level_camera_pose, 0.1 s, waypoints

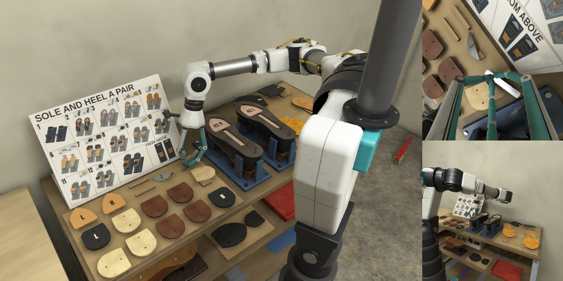R -87 798 878, -14 97 -22, 50 26 82, 2, tips 0 -2 198, 9 4 198, -10 3 198. Base. Camera 823, 0 62 78, 100 0 0
R478700469486597478550526582002t500500500i500500500m500500500 B500500500

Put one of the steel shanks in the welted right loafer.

R478692469486597479551526582000t500504499i491497497m507498498 B500499500
